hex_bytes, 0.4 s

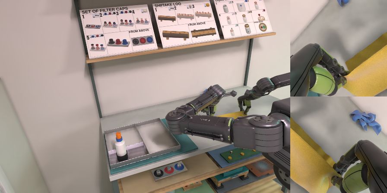R 548 597 989, 1 100 -6, -38 6 92, 0, tips 13 32 123, 23 44 124, 6 45 124, -10 43 56, -22 42 51. L 338 596 956, 1 100 -6, 10 -6 -99, 0, tips 16 -37 124, 24 -48 125, 6 -42 123, -10 -43 56, -22 -42 51. Base. Camera 699, -4 41 91, 100 9 0

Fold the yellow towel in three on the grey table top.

801807856800800800FFF8008008008008008008008008008008008008008008007F97937E8800800800FFF800800800800800800800800800800800800800800800800800800
